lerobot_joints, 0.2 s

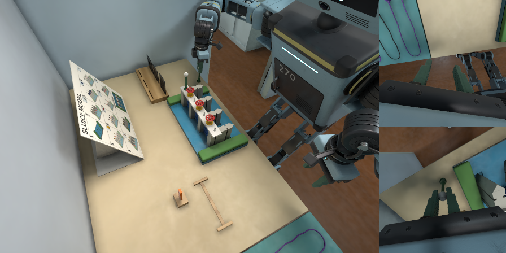R joints 103 84 -82 133 -95 88 64, 350 -372 123, 1 -1 -100, 26 97 -1, 17. L joints 120 74 -77 130 103 -102 -145, 363 328 232, -1 0 -100, -39 -92 1, 48. Torso joints 420. Base. Camera 789 382 757, -28 -54 -79, -90 44 1
{"right_j1.pos": 103.3, "right_j2.pos": 84.2, "right_j3.pos": -82.0, "right_j4.pos": 132.9, "right_j5.pos": -94.5, "right_j6.pos": 88.0, "right_j7.pos": 63.9, "right_grip.pos": 16, "left_j1.pos": 119.7, "left_j2.pos": 74.0, "left_j3.pos": -77.3, "left_j4.pos": 129.9, "left_j5.pos": 102.6, "left_j6.pos": -102.5, "left_j7.pos": -145.3, "left_grip.pos": 44, "t1.pos": 420.2, "forward.pos": 0.0, "left.pos": 0.0, "turn_left.pos": 0.0}

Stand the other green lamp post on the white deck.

{"right_j1.pos": 107.9, "right_j2.pos": 84.0, "right_j3.pos": -76.1, "right_j4.pos": 132.5, "right_j5.pos": -86.5, "right_j6.pos": 95.4, "right_j7.pos": 63.7, "right_grip.pos": 0, "left_j1.pos": 119.7, "left_j2.pos": 74.0, "left_j3.pos": -77.3, "left_j4.pos": 129.9, "left_j5.pos": 102.6, "left_j6.pos": -102.5, "left_j7.pos": -145.3, "left_grip.pos": 44, "t1.pos": 420.2, "forward.pos": 0.1, "left.pos": 0.0, "turn_left.pos": 0.0}
